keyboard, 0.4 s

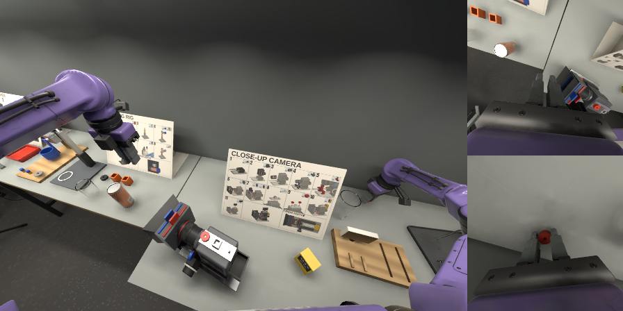R 625 661 369, 1 100 0, -96 0 -27, 24. L -317 352 335, 0 100 0, 99 0 -13, 12. Base. Camera 1537, 0 71 70, 100 0 0

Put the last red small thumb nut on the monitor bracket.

R> a7 r44 s6 x24
